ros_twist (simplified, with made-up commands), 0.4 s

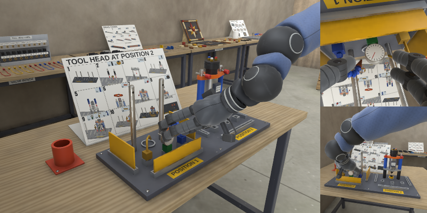R 679 -61 904, 70 30 -64, -18 95 26, 56, tips 0 -40 177, 15 38 178, -15 39 178. Base. Camera 180 291 1213, 80 -48 -36, -51 -86 0

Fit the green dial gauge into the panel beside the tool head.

twist: {linear: {x: 0.042, y: 0.024, z: -0.058}, angular: {x: -0.01, y: 0.03, z: 0.00}}
gripper: {position: 0.046}
thumb: {thumb_x: 0.000, thumb_y: 0.022, thumb_z: 0.002}
index: {index_x: 0.000, index_y: -0.021, index_z: 0.002}
middle: {middle_x: 0.000, middle_y: -0.021, middle_z: 0.002}
cmd_vel: {linear: {x: 0.000, y: 0.000}, angular: {z: 0.002}}
